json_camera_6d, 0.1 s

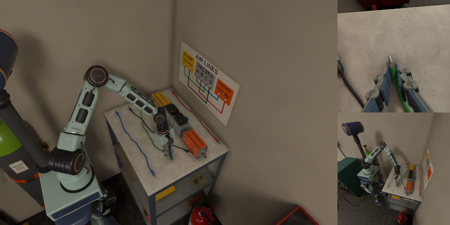R 5 245 1233, 18 82 54, -73 48 -49, 14. Base. Camera 1947, 2 -69 -72
{"arm": {"position": [0.005, 0.245, 1.233], "rotation": [0.659, 0.308, -0.686, -0.731, 0.477, -0.488], "gripper": 0.014}, "base": [0.000, 0.000, 0.000]}

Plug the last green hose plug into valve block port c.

{"arm": {"position": [-0.002, 0.217, 1.218], "rotation": [0.701, 0.279, -0.657, -0.688, 0.509, -0.517], "gripper": 0.008}, "base": [0.000, 0.000, 0.000]}
